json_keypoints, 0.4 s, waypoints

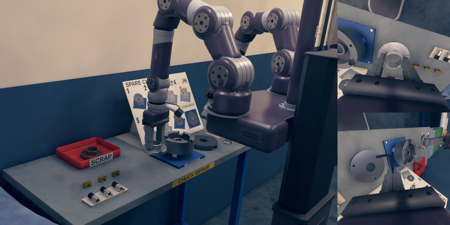R 389 -161 144, -2 71 -71, -1 71 71, 5. L 352 182 115, 0 0 -100, -10 99 0, 50. Base. Camera -486 1050 616, 64 -71 -30, -73 -68 7
{"right": {"points": [390.7, -246.0, 228.9, 388.8, -170.1, 135.2, 388.5, -152.7, 152.5]}, "left": {"points": [352.0, 182.1, 234.8, 348.4, 216.9, 114.8, 355.6, 147.4, 114.7]}, "base": [0.0, 0.0, 0.000]}

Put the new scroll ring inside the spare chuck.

{"right": {"points": [390.5, -246.8, 228.8, 388.6, -169.1, 136.7, 388.3, -155.0, 150.9]}, "left": {"points": [367.3, 106.0, 261.3, 365.0, 136.0, 141.4, 368.8, 76.3, 141.3]}}
